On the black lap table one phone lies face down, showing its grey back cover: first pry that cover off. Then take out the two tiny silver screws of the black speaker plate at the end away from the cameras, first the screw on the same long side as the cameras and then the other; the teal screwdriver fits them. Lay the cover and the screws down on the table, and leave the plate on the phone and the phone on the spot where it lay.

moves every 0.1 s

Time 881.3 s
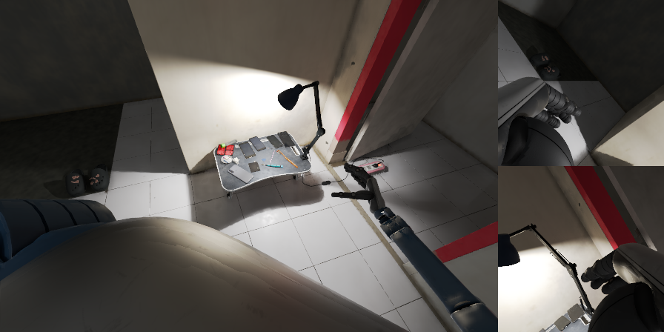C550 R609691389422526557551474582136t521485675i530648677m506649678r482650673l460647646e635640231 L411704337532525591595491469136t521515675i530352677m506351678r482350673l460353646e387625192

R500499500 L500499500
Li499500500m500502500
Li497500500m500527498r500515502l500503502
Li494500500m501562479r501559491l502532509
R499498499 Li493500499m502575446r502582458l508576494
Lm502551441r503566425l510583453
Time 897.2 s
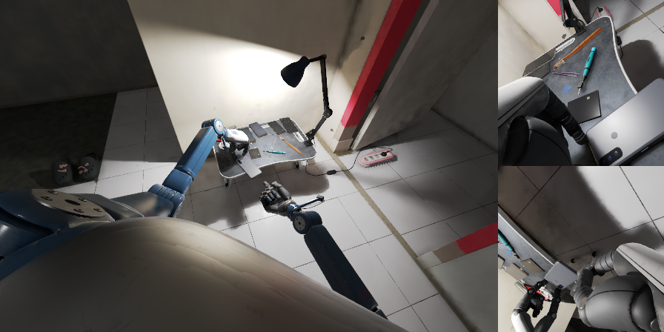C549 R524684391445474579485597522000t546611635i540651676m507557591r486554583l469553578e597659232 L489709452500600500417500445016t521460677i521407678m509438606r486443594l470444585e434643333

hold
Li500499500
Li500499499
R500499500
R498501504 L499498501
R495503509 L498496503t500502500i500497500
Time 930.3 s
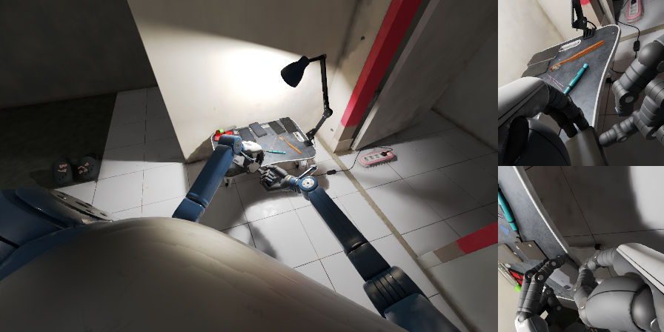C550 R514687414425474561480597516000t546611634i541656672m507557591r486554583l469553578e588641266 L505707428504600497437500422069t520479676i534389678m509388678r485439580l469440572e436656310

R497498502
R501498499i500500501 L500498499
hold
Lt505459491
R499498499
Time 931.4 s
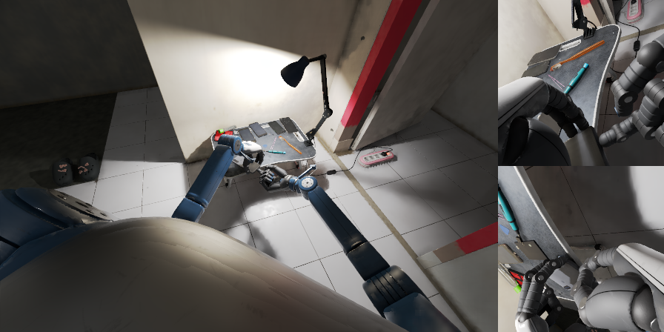C550 R514687415425475561481597516000t546611634i541657672m507557591r486554583l469553578e588641267 L504707428504600497437500422070t520479676i534389678m509388678r485439580l469440572e436656310

R495497503 Lt506459491
hold
hold
Ri501499500
hold
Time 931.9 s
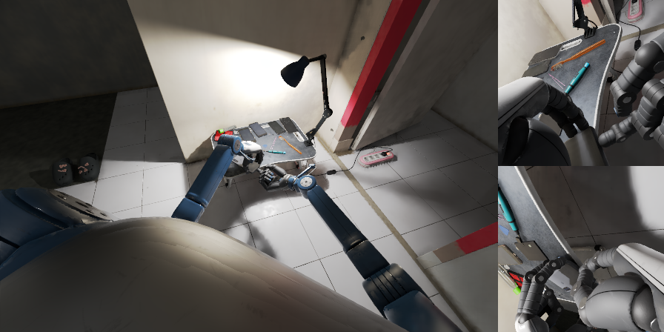C550 R513687415425476562482597515000t546611635i540656672m507557591r486554583l469553578e588640267 L504707429504600497437500422070t520479676i533389678m508388678r485439580l469440572e436656310

R497497501
hold
R496497502
R496497502502500502500
R496497501 Lt507459491
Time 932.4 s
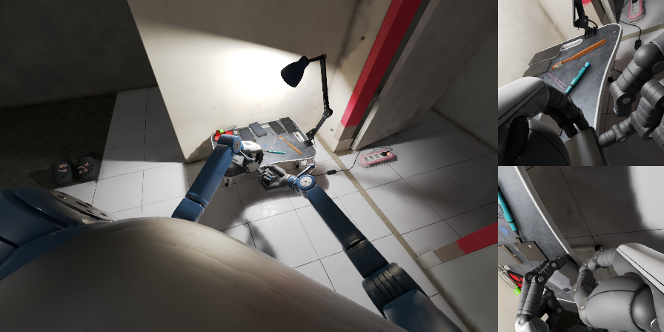C550 R512692415425476562482597515000t546611634i540656672m507557591r486554583l469553578e587644268 L503712428504600497438500422069t520479676i533389678m508388678r485439580l469440572e435660309

hold
R496498501
hold
R496498501i502501500 L504498497
hold
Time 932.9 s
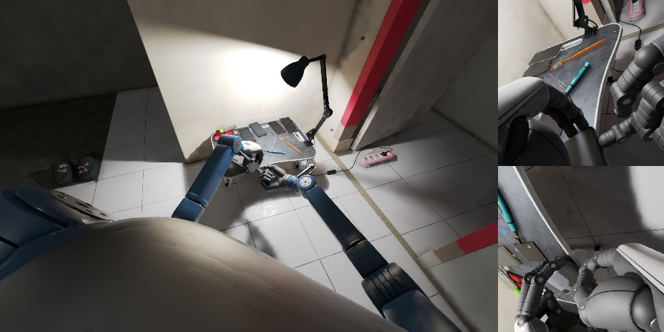C550 R512692415425477562482597515000t546611634i541655673m507557591r486554583l469553578e587645268 L503712429504600497438500422070t520479676i533389678m508388678r485439580l469440572e435660309

Lt508458491
hold
hold
Ri502502500
R497498501
hold
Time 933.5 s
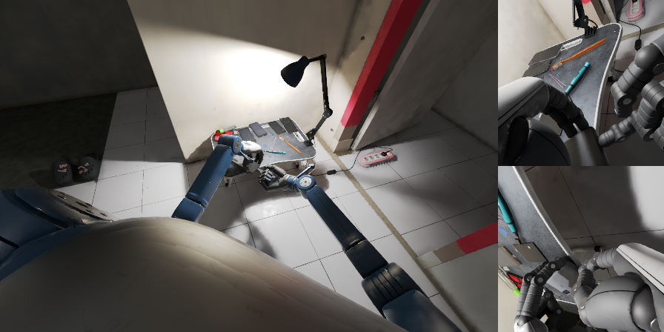C550 R513688416425477562482597515000t546611635i542655673m507557591r486554583l469553578e587640268 L504708429504600497437500422070t521479677i533388678m508388678r485439580l469440572e436656310

R496499501
hold
Ri500502499
Ri500500499
Ri499498500
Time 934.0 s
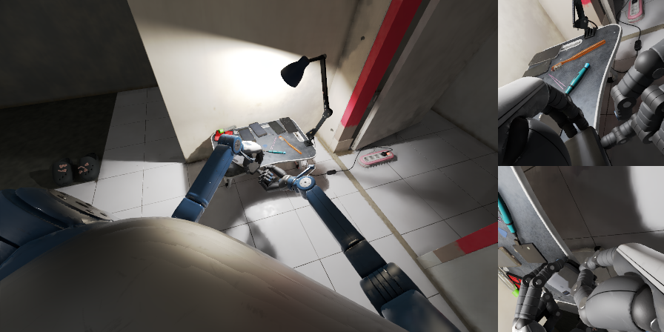C550 R512693416425476562482597515000t546611634i542661670m507557591r486554583l469553578e586645268 L503712428504600497438500422070t522479677i533389678m508388678r485439580l469440572e435660309

Ri499497501
Ri499495502
Ri499494502 L501499499
Ri499493502 L499499500
Ri499494502 L498497501500500500500
Ri499495502 L498496502501500501500
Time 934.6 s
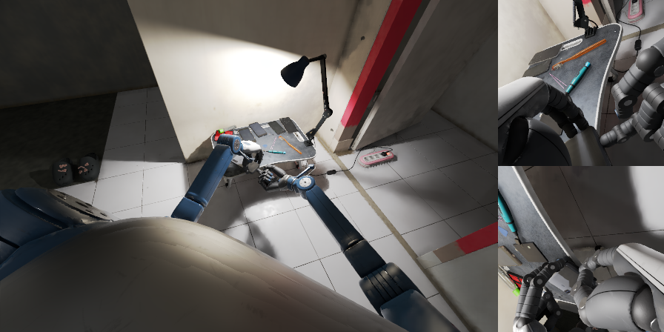C550 R512693416425476562481597516000t546611635i542656672m507557591r486554583l469553578e586645268 L502712429504600497437500422070t523479677i534389678m509388678r485439580l469440572e435660310

Ri498495502 L499492501502500503500
L500488499503500503500
Ri499498501 L499481497502500502500
Ri499499501 L495479495501501501500t503458491i498521497
R499496500499500499500i500500501 L487484492500502500500
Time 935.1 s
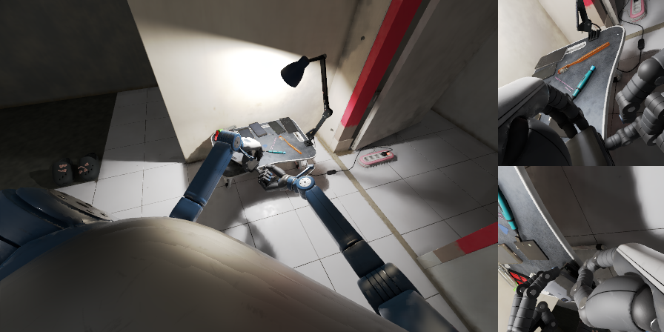C550 R511692416425474561480597516000t546611635i540653673m507557591r486554583l469553578e585645268 L501705429501600501437501422069t524479677i534389678m509389678r485439580l469440572e433660309

R499496501497500497500i500502500 L479493489499503500500
R498495502495500494500i501503499 L475499488498504499500t501458490
R496494501494499492500 L476501487498504499500
R497493502494499492500 L475501487499504499500
R497495502493499492500 L476500487499504499500
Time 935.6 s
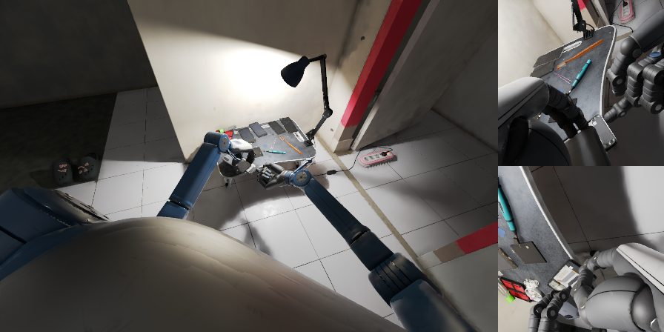C550 R510691417423488563491599508000t546611635i541656673m507557591r486554583l469553578e592639273 L489704422502600499432501427069t524479677i533388678m509388678r485439580l469440572e421660305

R496495502493499491500 L476500487498504500500e482499492
R496494503493499491500 L477500488498504500500
R496495503494500492500 L482500490
R496496502494500493500e500482517 L488500493499502499500t501459490
R498497502495500494500 L495499497
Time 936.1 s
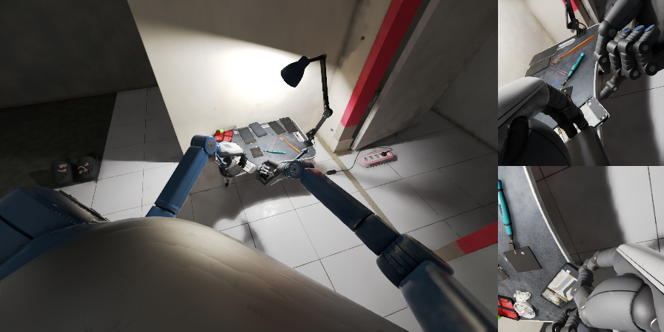C550 R508691419423507563505600496000t546611635i541656673m507557591r486554583l469553578e596629282 L479704417503600498428501431069t523479677i533388678m509388678r485439580l469440572e413659300

R499497501497499496500 L498499499
R499498500
R500498500499500499500
L500498500500500501500
Lt500459491
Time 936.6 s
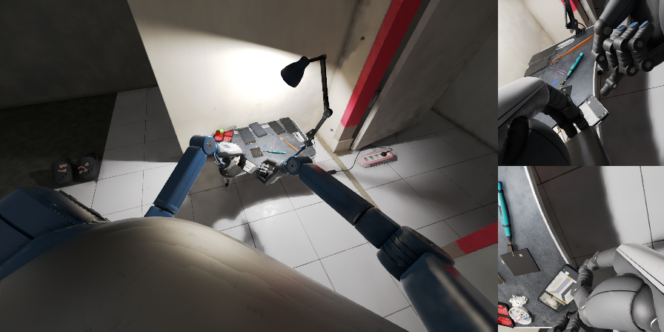C550 R506692419422512561509599493000t546611635i541656673m507557591r486554583l469553578e597628285 L477706416503600497429500430069t523479677i533388678m509388678r485439580l469440572e413660299

hold
R500498499
R497499497
R493500495 L500498500500500499500
R491501494 L499499500
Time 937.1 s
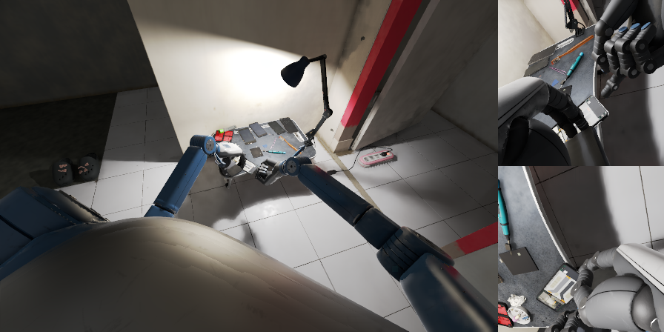C550 R505692418422512561509599492000t546611635i541656673m507557591r486554583l469553578e596628285 L477706416503600497428500430069t521479677i533389678m509388678r485439580l469440572e413660299

R491500493500500499500 L499499500
R491500493 L499499500
R491500495499500499500 L499498501
R492500499
R493499503 L499498500
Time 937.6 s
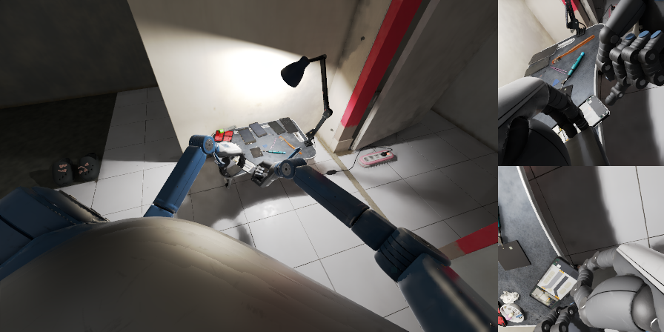C550 R500693416422514561511599492000t546611635i541656673m507557591r486554583l469553578e595629285 L476706417503600497429500430069t521479677i533389678m509388678r485439580l469440572e412660299

R494499505 L499498500
R495498506
R495498505 L499499501
R495498505i500500499e492497507
R493498505e492494509 L499498500
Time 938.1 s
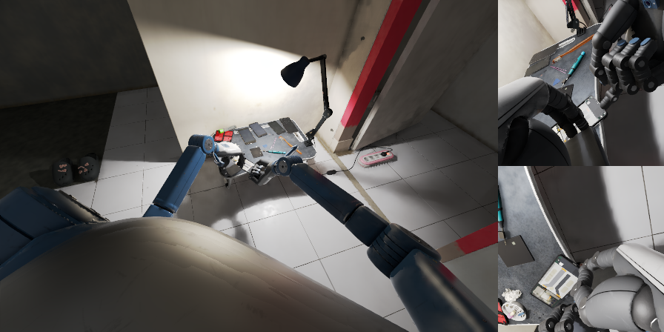C550 R497693419422514561511599491000t546611635i541655673m507557591r486554583l469553578e591628288 L476706417503600497428500430069t521479677i533389678m509388678r485439580l469440572e412660300

R494498506e492492510 L499499500
R495498505e493492509 L500502500t503458490
R495499505i500499501e492493509 L501506499
R495498506e490495508 L501508499
R495497505i500500501e489497506 L500509500
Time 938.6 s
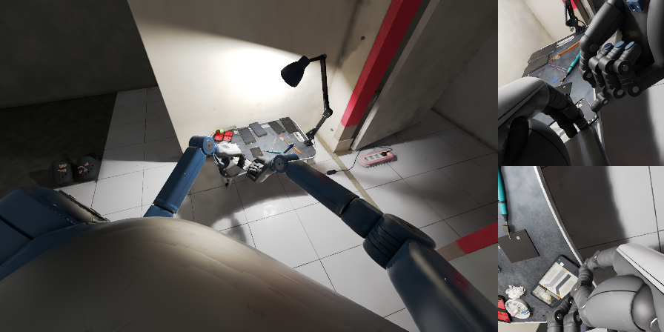C550 R496692423423514562511599492000t546611635i541656672m507557591r486554583l469553578e587623291 L477707418503600497427500431069t521479677i533389678m509388678r485439580l469440572e412659301

R497498502e492499503 L500508500
Re495500501 L501506499
Ri500501499 L501505499
Ri500500499 L500503500
L500502500
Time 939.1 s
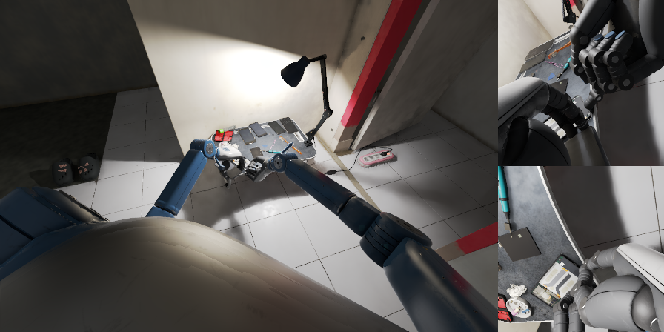C550 R493693423422514561511599491000t546611635i541656672m507557591r486554583l469553578e586624293 L476713417503600497428500430069t521479677i533389678m509388678r485439580l469440572e413661299

L500501499
hold
hold
hold
R499499501 Lt501479497i499511499m500510498
R498499502 Lt501500500i500501500m500501500
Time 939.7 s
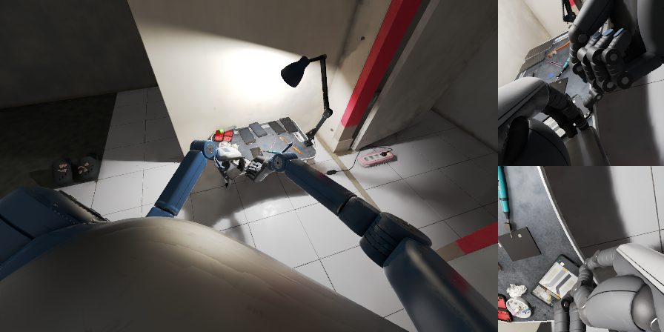C550 R493693423422514561511599491000t546611635i541656672m507557591r486554583l469553578e586624293 L476713417503600497428500430070t521479677i533388678m509388678r485439580l469440572e413661298

R498498502 Lt500501500i500499500m500499500
R499498501i500500501
Lt500499500i500499500m500499500
R503498497 Lt499500500i500499500m500499500
R516495486501501500500 Lt500504500i500495500m500495500r500500501l500500501
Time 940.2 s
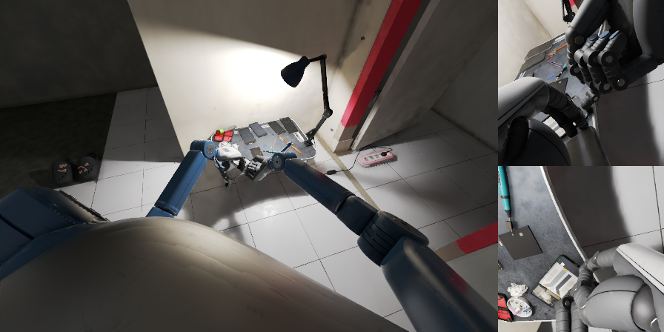C550 R493693424422514561511599491000t546611635i541656673m507557591r486554583l469553578e585624293 L476714417503600497428500430075t521483677i533386678m509386678r485439580l469440572e413661298

R529492474501501501500e543505480 L500498499t500507500i500492500m500493500r500500504l500501502
R536489467501502502500e551505473 L500495499t500504500i500495500m500495500r500501506l501504505
R535486466502503502500e548505469 L500491499t500501500i500499500m500499500r500502504l502503508
R533485466503504502500e544506466 L500484500t500498500i500502500m500501500r500503508l501501504
R533484466503504503500e537514460 L500479500m500502500l501500502
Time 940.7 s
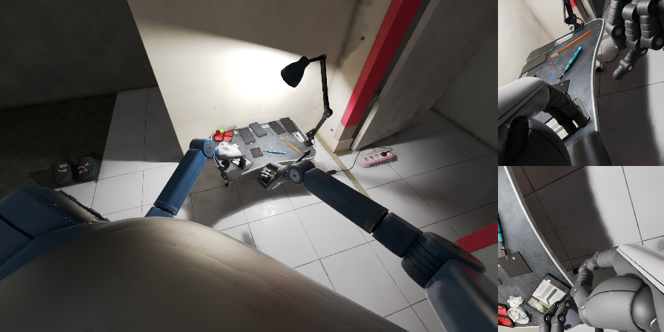C550 R510687409426512567509599493000t546611635i541656673m507557591r486554583l469553578e610626279 L476710417503600497429500430085t521487677i533381678m509380678r486442587l469444580e413660299

R533485466503503503500e525527450 L500476500r500501506l500500502
R533485466503503503500e514535443 L500475500
R533485467503504503500e506536441 L500475500r500500502l500500502
R534485467503505503500e500536440 L500476500l501500502
R534485467504505503500e495534440 L500481500l501500502
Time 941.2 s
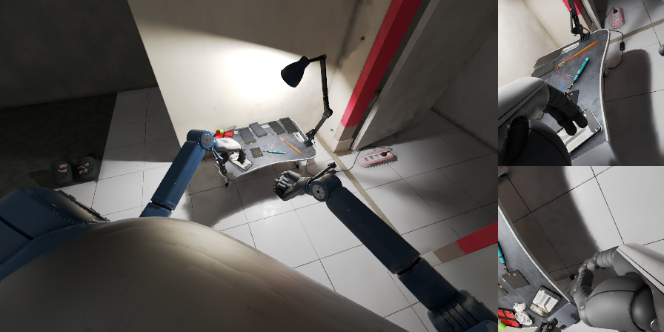C549 R535675395430507571506600495000t546611635i541656673m507557591r486554583l469553578e627638254 L481694420503600497429501429083t521486677i533382678m509381678r486443594l469444582e418655303

R534485467504505503500e490532441 L500487500l501500502
R534485467504505503500e484530442 Ll501501502
R534486467504505503500e489522446 L501497499
R534486467504506503500e500510451
R534485468503505503500e498508452
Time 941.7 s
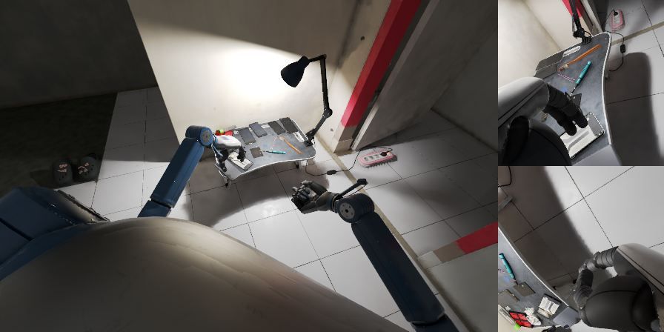C549 R549666374439502579502600499000t546611635i541656673m507557591r486554583l469553578e615648220 L478689418503600497427500431083t521486677i533382678m509381678r486443594l470445585e411653305

R534485467503505503500e500505454
R532486468504505503500e508498457
R525488476503504502500
R517491484502503502500
R508496492
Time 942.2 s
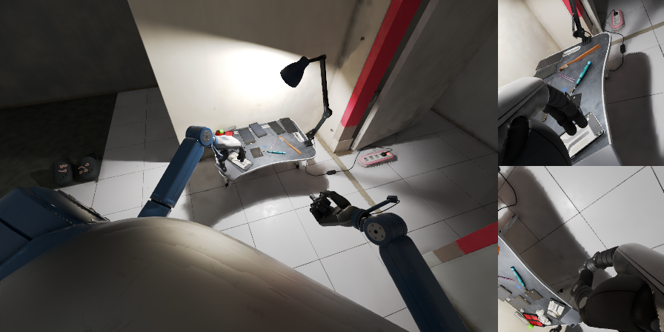C549 R569661364443497582498600502000t546611635i541656673m507557591r486554583l469553578e628648207 L481690420503600497429500429083t521486677i533382678m509381678r486443594l470445585e418654305

R503498497 L500499500
hold
R500499499501500500500
hold
hold
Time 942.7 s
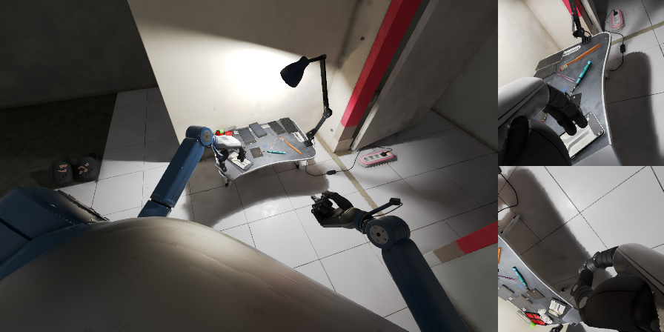C549 R570661364443496582498600503000t546611635i541656673m507557591r486554583l469553578e628648205 L482690421503600497429500429083t521486677i533382678m509381678r486443594l470445585e418654305

Lt500503501i499495501m500507498
Lt500512501i495485501m498526485
Lt500522500i492477500m499551455
Lt501524498i492479498m500544444
Li493488497m502522451
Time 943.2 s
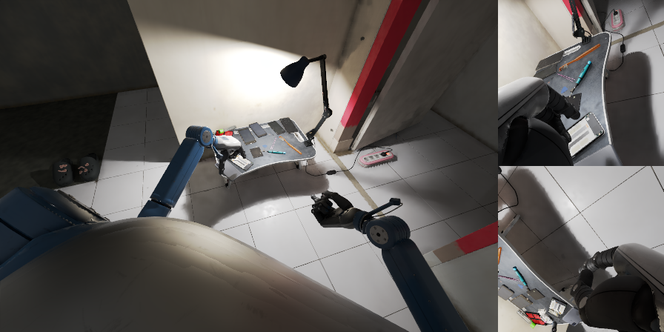C549 R570661364443496582498600503000t546611635i541656673m507557591r486554583l469553578e628648205 L481690420503600497429500429095t521512676i524355678m508436623r486443594l470445585e418654305

Lt500507498
Lm501501490
hold
L501498500501499500500t500494501i500501500
L509498505504497498500t500490502i500504502
